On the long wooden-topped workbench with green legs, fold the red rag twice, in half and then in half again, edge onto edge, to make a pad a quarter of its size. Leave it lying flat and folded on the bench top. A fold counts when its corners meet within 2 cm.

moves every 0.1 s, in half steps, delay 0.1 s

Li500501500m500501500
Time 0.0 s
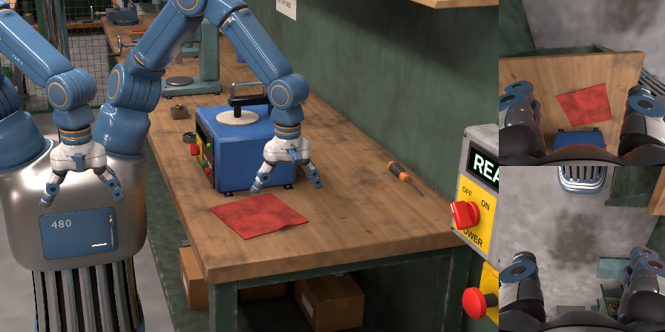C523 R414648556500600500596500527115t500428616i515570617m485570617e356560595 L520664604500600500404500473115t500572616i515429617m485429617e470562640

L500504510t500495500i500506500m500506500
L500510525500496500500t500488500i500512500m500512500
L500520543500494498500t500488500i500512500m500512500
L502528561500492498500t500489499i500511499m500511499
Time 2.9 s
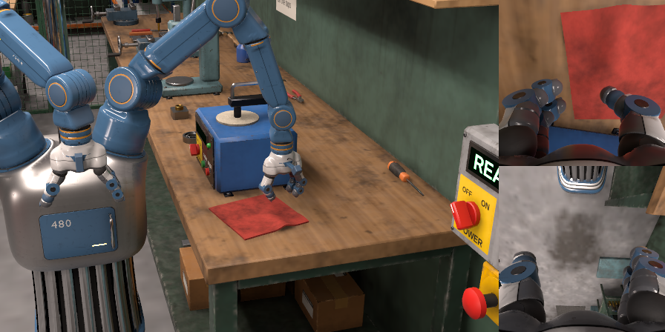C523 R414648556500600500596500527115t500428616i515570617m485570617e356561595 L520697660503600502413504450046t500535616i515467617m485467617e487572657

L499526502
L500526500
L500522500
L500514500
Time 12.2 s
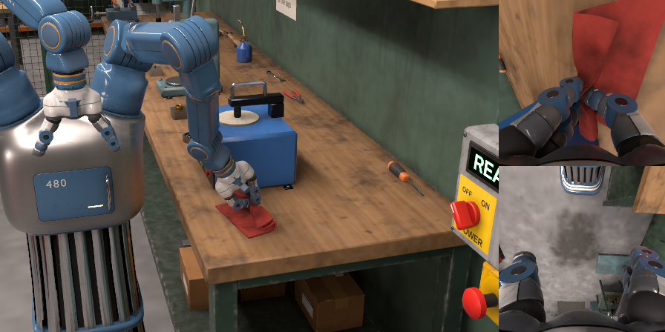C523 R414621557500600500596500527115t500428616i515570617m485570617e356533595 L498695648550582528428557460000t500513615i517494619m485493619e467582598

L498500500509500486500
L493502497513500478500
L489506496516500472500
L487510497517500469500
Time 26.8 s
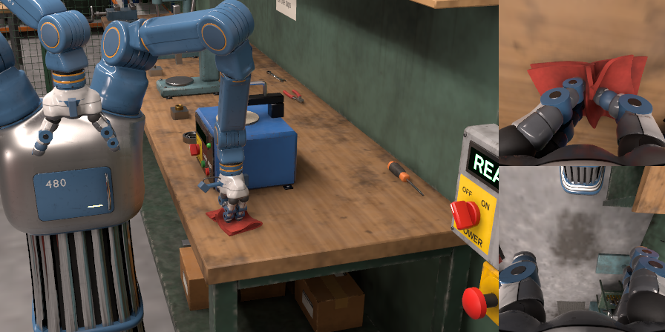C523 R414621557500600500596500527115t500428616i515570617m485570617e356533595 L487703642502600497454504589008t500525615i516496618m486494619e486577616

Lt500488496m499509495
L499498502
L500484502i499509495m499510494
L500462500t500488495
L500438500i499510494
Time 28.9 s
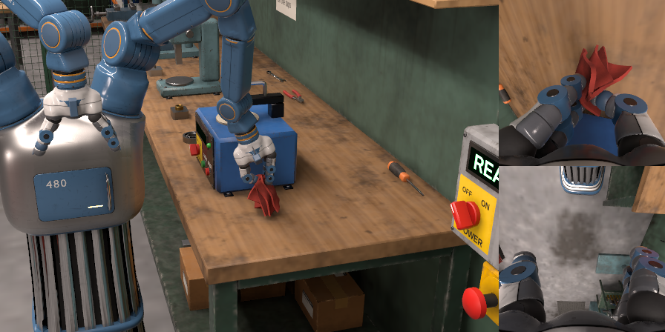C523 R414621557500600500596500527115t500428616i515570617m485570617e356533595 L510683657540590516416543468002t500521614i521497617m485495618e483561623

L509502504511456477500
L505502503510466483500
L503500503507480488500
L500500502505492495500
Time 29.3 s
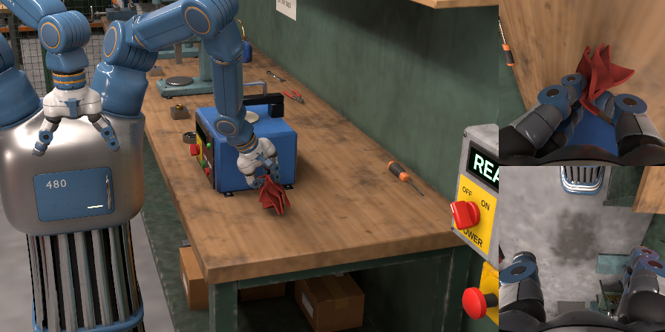C523 R414621556500600500596500527115t500428616i515570617m485570617e356533595 L511683657546583532432556453002t500520614i521497617m484495618e475568609

L500500500
L500500500500500500500
hold
hold
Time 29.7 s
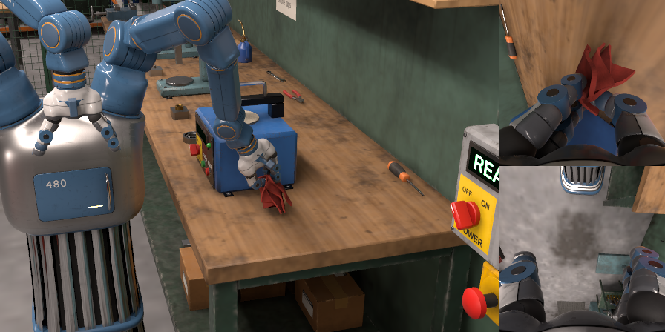C523 R414621557500600500596500527115t500428616i515570617m485570617e356533595 L511683657546582534434557452002t500520614i521497617m484495618e474569608

hold
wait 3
L492508500501500498500
L484516500504500493500
L471524499508500490500
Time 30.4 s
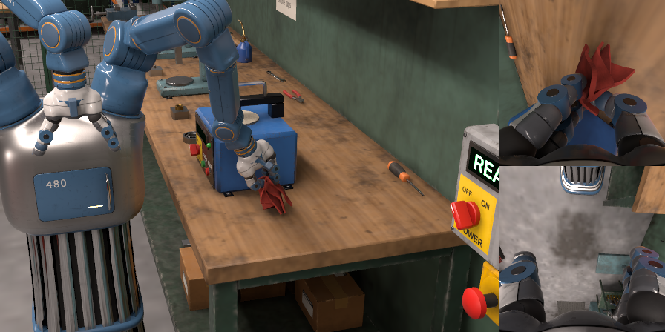C523 R414621557500600500596500527115t500428616i515570617m485570617e356533595 L509685657548580535435560453001t500520614i521497617m484495618e473572605

L462526497509500487500e447566441
L454522497509498486500e437562441
L452516495509498487500e431556451
L451514491508500490500
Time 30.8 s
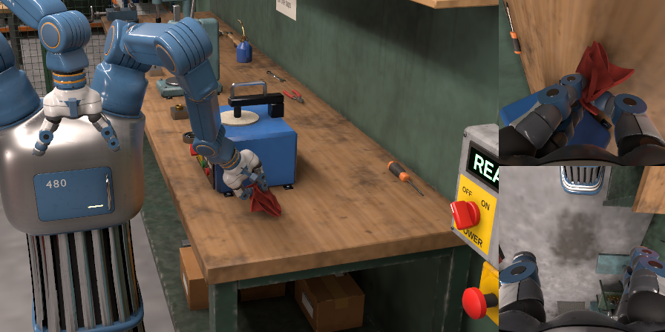C523 R414621556500600500596500527115t500428616i515570617m485570617e356533595 L500690656555573541441569457001t500520614i521497617m484495618e460585594

L452512487508500490500
L455510482508500490500
L456510478506500490500
L466506479504500493500
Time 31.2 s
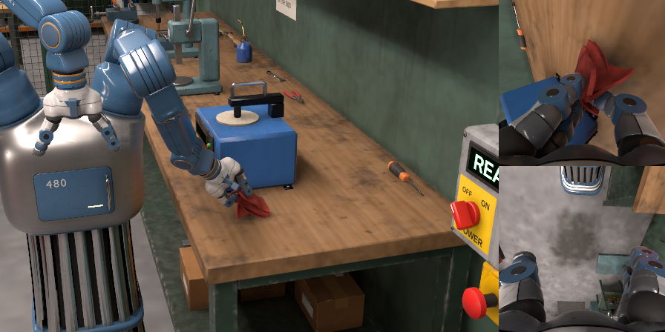C523 R414621556500600500596500527115t500428616i515570617m485570617e356533595 L490692652561566544446575461001t500520614i521497617m484495618e441594586

L476504485503500495500
L488502493
hold
hold
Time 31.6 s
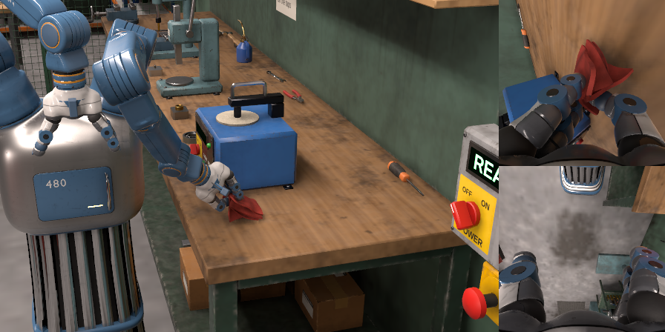C523 R414621557500600500596500527115t500428616i515570617m485570617e356533595 L487693650562564545448577462001t500520614i521496617m484495618e433595585

hold
L500500500
hold
Le523490503
Le538484505
L499502502e532490505
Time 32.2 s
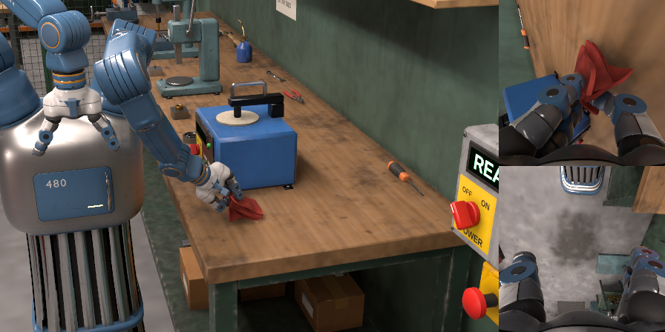C523 R414621556500600500596500527115t500428616i515570617m485570617e356533595 L487693650562564545448577462001t500519614i521496617m484495618e437594585

L492504508e517504504
L482508510501500498500e498514499
L474512512503500497500e481526496
L471514507503500495500
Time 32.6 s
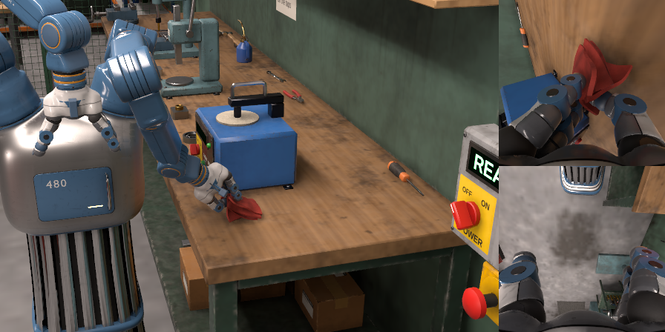C523 R414621557500600500596500527115t500428616i515570617m485570617e356533595 L484695651562563546449577463001t500519614i521496617m484495618e438596585

L467514500503500495500
L466512496503500495500
L467512491503500497500
L468512487503498497500
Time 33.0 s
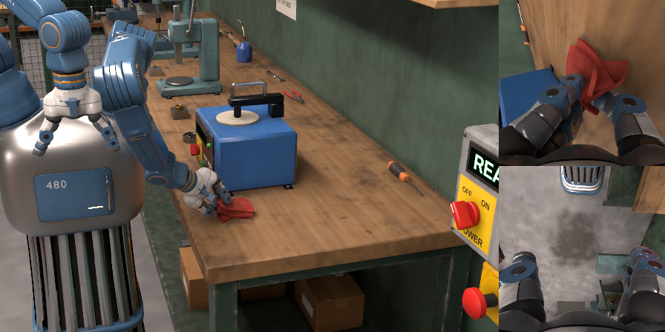C523 R414621557500600500596500527115t500428616i515570617m485570617e356533595 L477697651565560547451580465001t500519614i521496617m483495618e429601584

L472510484503498495500
L475510483t500491496i494509494m501511493
L482506486501500498500e502496500
L489504490e510496500
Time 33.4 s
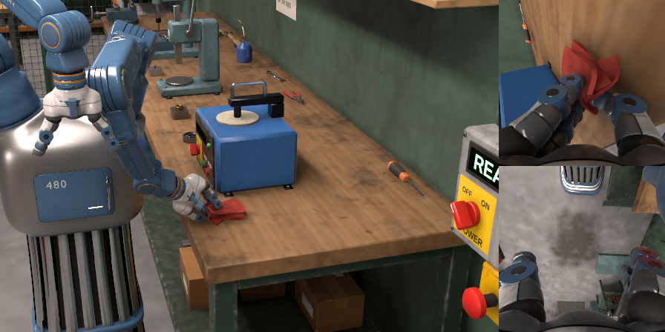C523 R414621557500600500596500527115t500428616i515570617m485570617e356533595 L471700647566558548453582466001t500519614i521496617m483495618e425601584

hold
hold
Li494510494
Lt500494498i494508496m501508496
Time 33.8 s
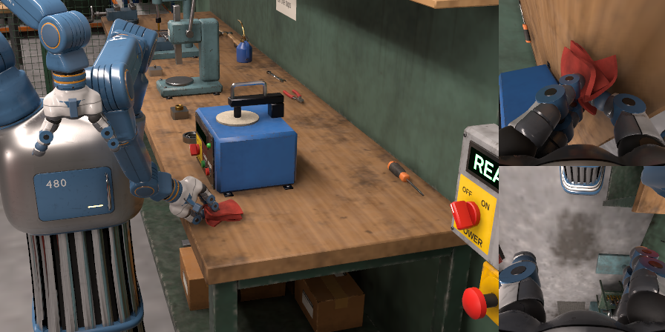C523 R414621557500600500596500527115t500428616i515570617m485570617e356533595 L471700646566557549454582466001t500519614i521495617m483495618e425601584

Lt500504502i494496502m501496502
hold
Li494496502m502496502
Li496495502m501496501
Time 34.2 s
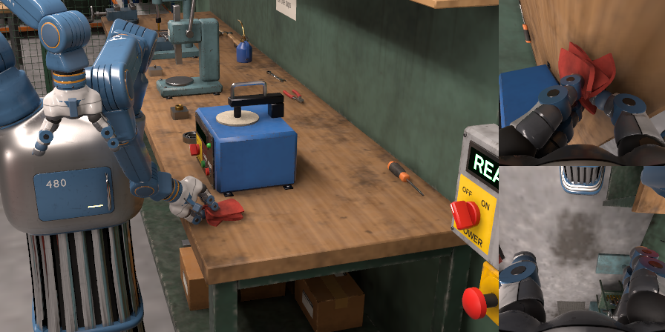C523 R414621557500600500596500527115t500428616i515570617m485570617e356533595 L471700646566557549454582466006t500522616i519494619m484492619e425601584

Lm501496502
Li498495502m501495502
hold
hold
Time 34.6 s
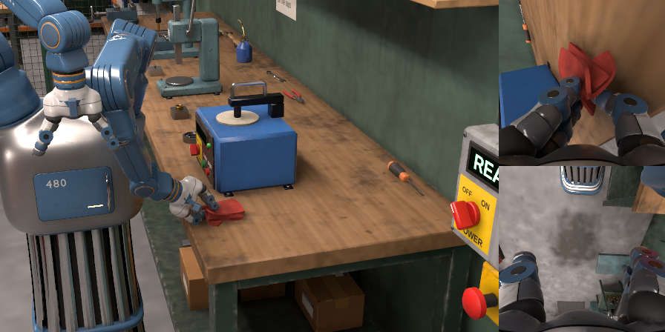C523 R414621557500600500596500527115t500428616i515570617m485570617e356533595 L471700646566557549454582466009t500523616i517492620m485490621e425601584

Li498495502m500495501
Lm500495501
hold
Li499495501m500495501
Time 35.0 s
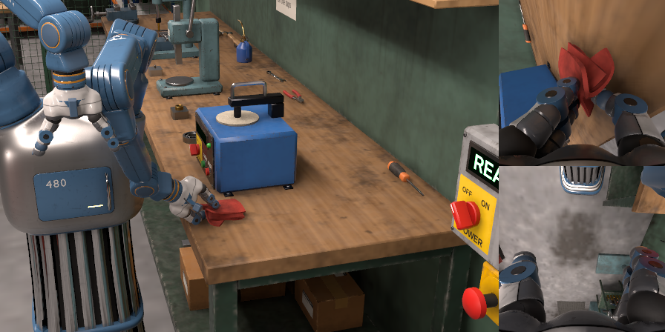C523 R414621557500600500596500527115t500428616i515570617m485570617e356533595 L471700646566557549454582466013t500523616i515488621m485487622e425601584

Li500495501
L500496502t500499500
L503490503i500495502
L507482504
L510478508
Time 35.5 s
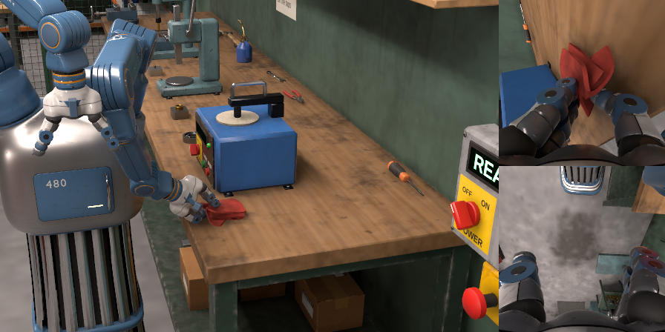C523 R414621557500600500596500527115t500428616i515570617m485570617e356533595 L471699647566557549454582466014t500522616i515486622m485486622e426599584

L513476509i500495501m500495501
L514476509t500501500i500495501
L514480509
L512486507i500495501
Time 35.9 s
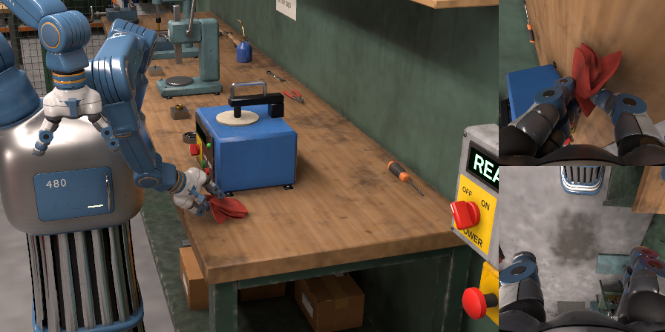C523 R414621557500600500596500527115t500428616i515570617m485570617e356533595 L474694648566557548454582466015t500522616i515484623m485485622e427596584

L507490504
Lm500495501
hold
Li500495501
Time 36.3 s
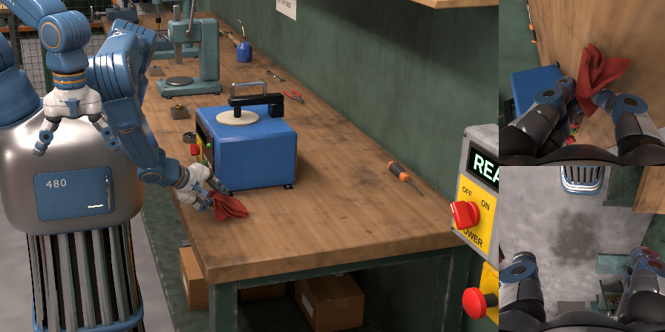C523 R414621557500600500596500527115t500428616i515570617m485570617e356533595 L475692649566557549454582466016t500523616i515483623m485485622e428595584

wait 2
L500500502m500495501
Li500495501
L500502500
L495508497
L491514496
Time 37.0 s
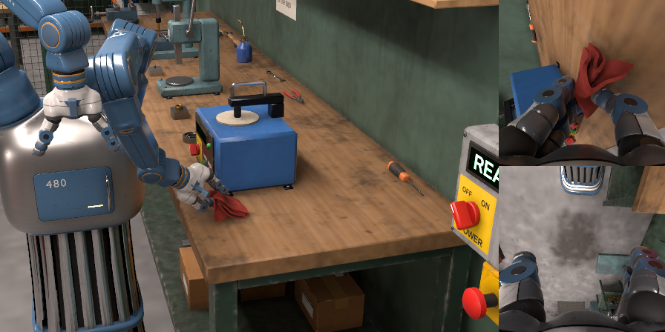C523 R414621557500600500596500527115t500428616i515570617m485570617e356533595 L475692649566557549454582466017t500523616i515482623m485484623e427596584

L486520493i500495501m500495501
L482522492
L479522491
L481520490
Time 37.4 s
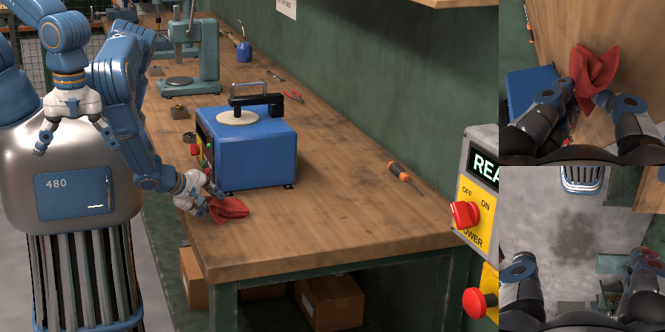C523 R414621557500600500596500527115t500428616i515570617m485570617e356533595 L472697647566557549454582466018t500523616i515482623m485483623e425599584

L486514491i500495501m500495501
L492508494
L498504499
Li500495501m500495501
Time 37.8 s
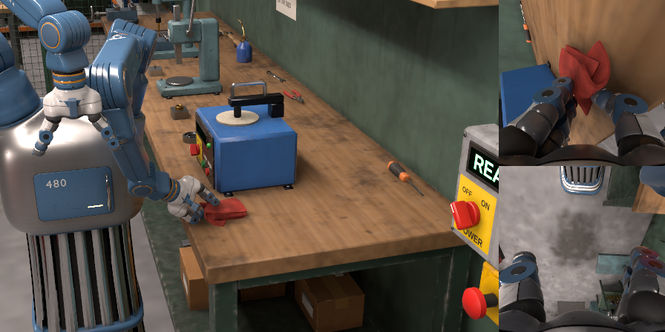C523 R414621557500600500596500527115t500428616i515570617m485570617e356533595 L469700646566557549454582466019t500523616i515481623m485483623e425600584

hold
Li500495501
L495496495499500502500i500499497m500498497
L483492488497500505500t500505500i500494494m500491495
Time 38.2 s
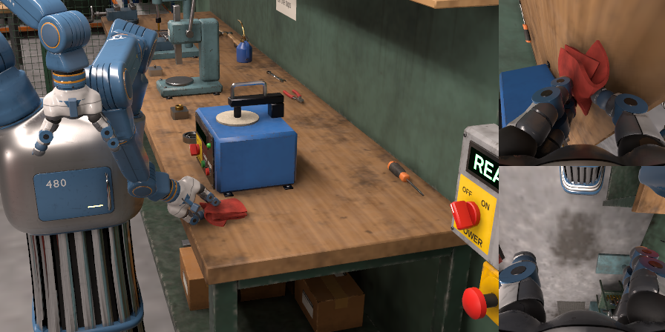C523 R414621557500600500596500527115t500428616i515570617m485570617e356533595 L469700645566558548453582466020t500523616i515479624m485482623e425600584

L473480480493500512500t500511500i500489494m500486495
L469462472485500522500t500516500i500483497m500481497
L482452467480500527500t500519500i500477498m500478498
L508450465480500527500t500516500
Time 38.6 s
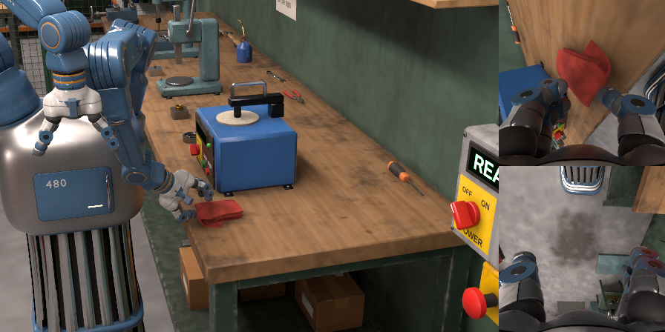C523 R414621556500600500596500527115t500428616i515570617m485570617e356533595 L464692640556571542442570458046t500536616i515468619m485468619e427583586

L533456467480500527500i500487499m500486499
L550466478478500530500
L554476495477500534500
L553484514474500537500
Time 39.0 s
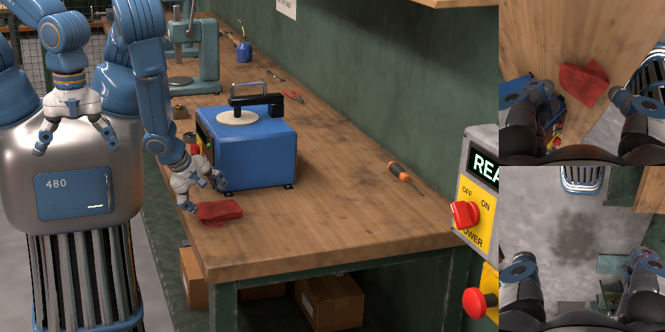C523 R414621556500600500596500527115t500428616i515570617m485570617e356533595 L473685635538588529428547449068t500546616i515456618m485456618e452562598

L546490530470500540500
L543494543468500540500
L536496549471500536500
L527496543479502525500
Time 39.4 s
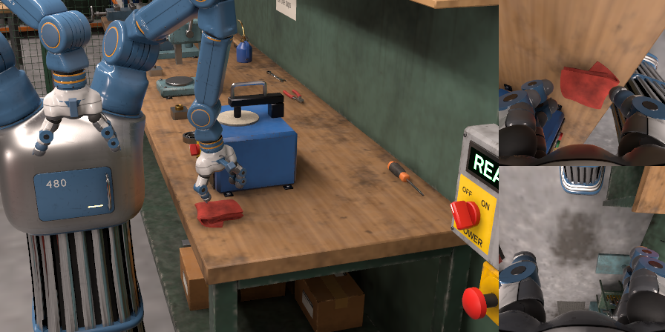C523 R414621557500600500596500527115t500428616i515570617m485570617e356533595 L482683644510599508420513441070t500547616i515455618m485454617e484553632

L515498529488502517500
L507500513
hold
L500500498
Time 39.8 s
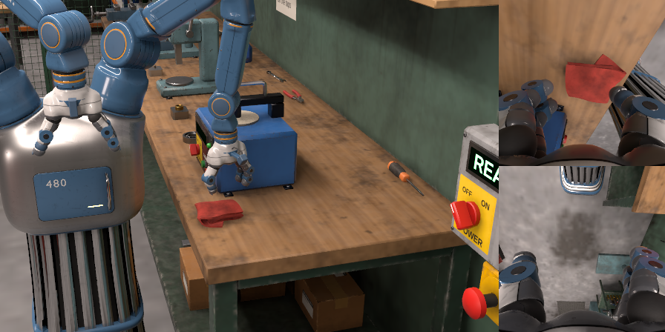C523 R414621557500600500596500527115t500428616i515570617m485570617e356533595 L484683647503600503419504442070t500547616i515455618m485454617e488552644

hold
L501502504498500500500t500495500i500505500m500505500
L503506512495502505500t500490500i500510500m500511500
L509512519494504510500t500499500i500501500m500501500
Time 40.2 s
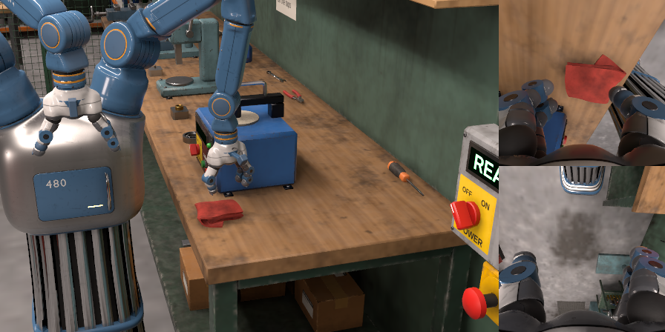C523 R414621556500600500596500527115t500428616i515570617m485570617e356533595 L484684648501600501418502442063t500544616i515458618m485457618e490552647

L513518528493508512500t500494499i500505499m500505499
L512524532491508513500t500497500i500504500m500503500
L512528532491508513500t500495500i500506500m500505500
L510532524492506510500t500495500i500505500m500505500
